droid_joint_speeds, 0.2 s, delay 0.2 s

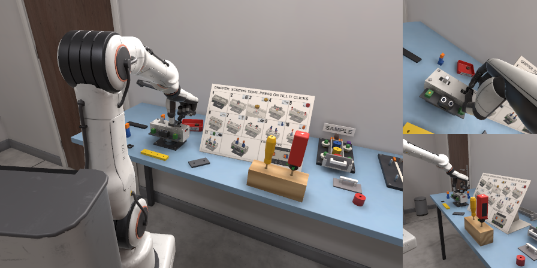R joints 4 -3 115 -27 33 22, 629 -52 931, 8 3 -100, 93 -36 6, 9, tips 25 44 155, 25 85 158, 9 64 90, -14 60 80, -31 59 73. Torso joints 357. Base. Camera -353 -218 1391, 89 6 -46, 8 -100 2

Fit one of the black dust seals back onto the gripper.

[-0.03, 0.04, 0.05, -0.07, -0.09, 0.14, 1.00, 0.000, 0.000, 0.000, 0.000, 0.000, 0.000, 0.000, 0.000, 0.000, 0.000, 0.000, 0.000, 0.000, 0.000, 0.000, 0.000, 0.000, 0.000, 0.00]
